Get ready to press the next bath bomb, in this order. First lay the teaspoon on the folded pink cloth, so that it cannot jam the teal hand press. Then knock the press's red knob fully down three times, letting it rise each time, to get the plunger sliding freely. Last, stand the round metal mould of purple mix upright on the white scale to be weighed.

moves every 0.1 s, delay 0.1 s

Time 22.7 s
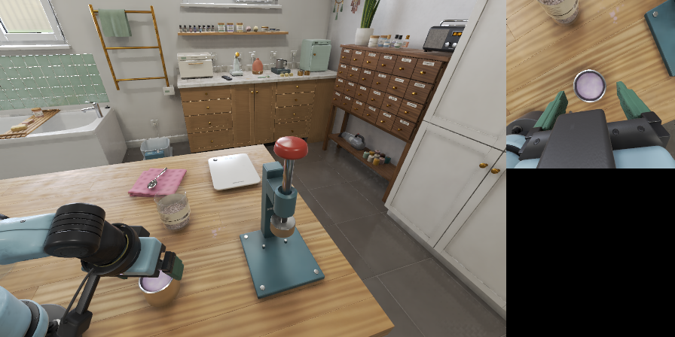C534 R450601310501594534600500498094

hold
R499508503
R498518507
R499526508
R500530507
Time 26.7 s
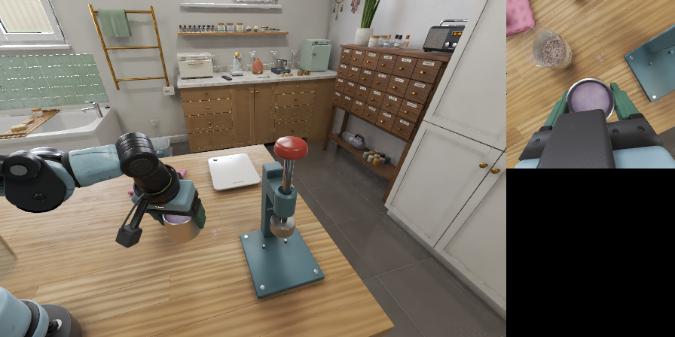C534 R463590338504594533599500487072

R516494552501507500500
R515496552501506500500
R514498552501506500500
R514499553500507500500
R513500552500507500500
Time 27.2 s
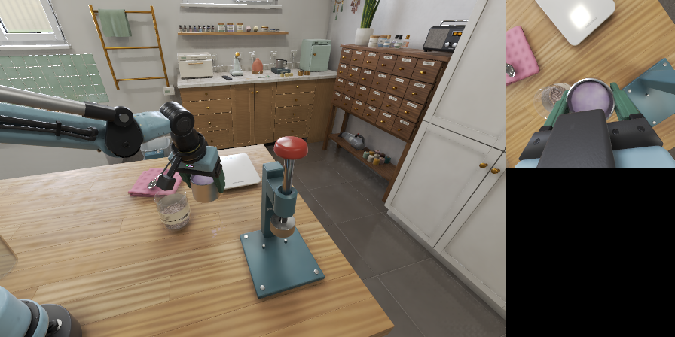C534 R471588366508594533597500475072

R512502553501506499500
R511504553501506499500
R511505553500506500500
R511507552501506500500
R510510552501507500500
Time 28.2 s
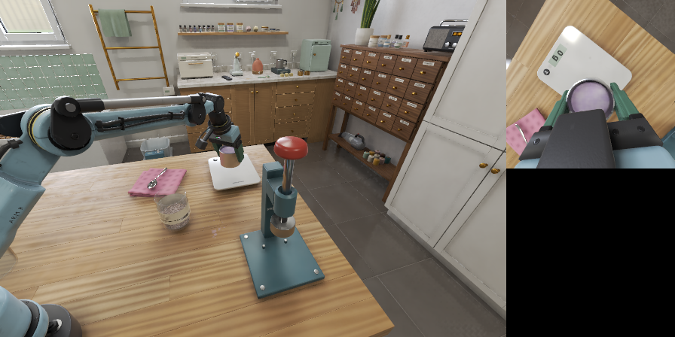C534 R481601419516594530589500454072

R503528513500503500500
R502522504
R501516500500500500522
R501509499
hold
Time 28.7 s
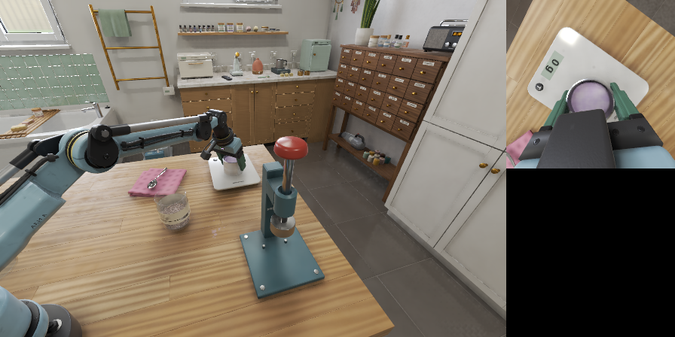C534 R482612422517594530588500452072

hold
hold
hold
hold
hold
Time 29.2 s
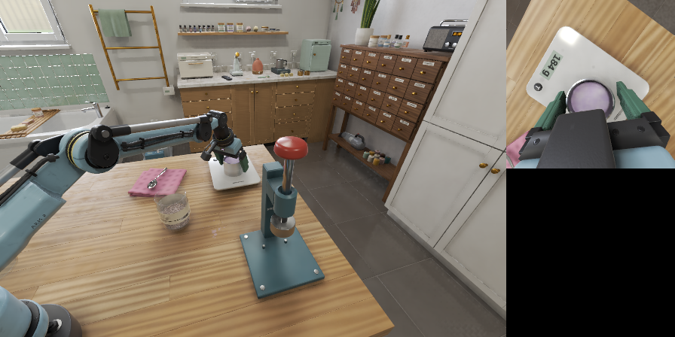C534 R482612422517594530588500452094

R499488498
R497474496
R495460493
R493452489
R491450483
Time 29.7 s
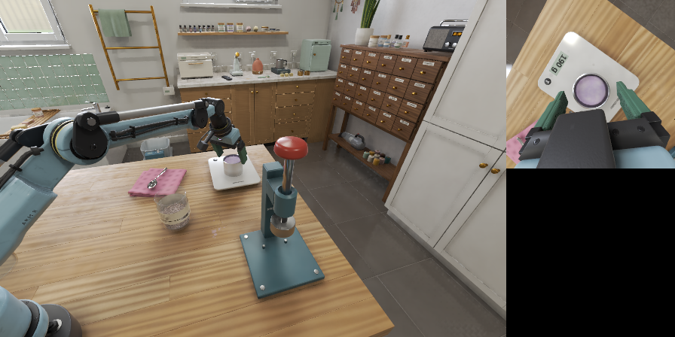C534 R480597419517594530588500452094

R489454479
R489463480
R492475485
R496488493
R499496498
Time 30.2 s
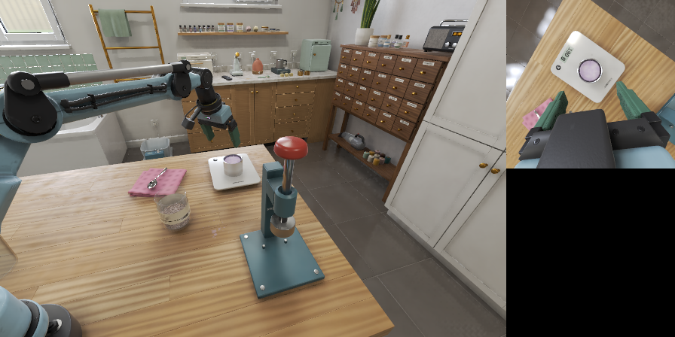C534 R475580411517594530588500452094

hold
hold
hold
hold
hold
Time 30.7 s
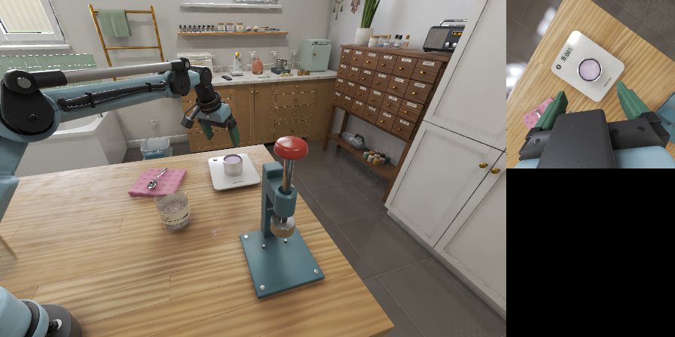C534 R475580411517594530588500452094

hold
hold
hold
hold
hold
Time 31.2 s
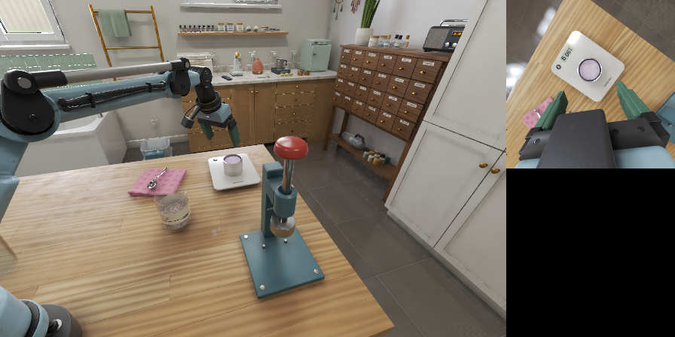C534 R475580411517594530588500452094

hold
hold
hold
hold
hold
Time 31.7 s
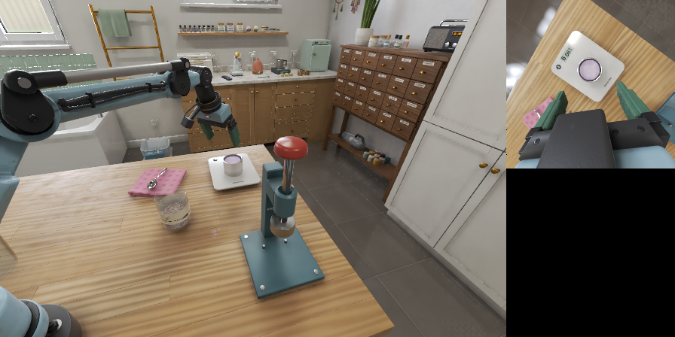C534 R475580411517594530588500452094

done
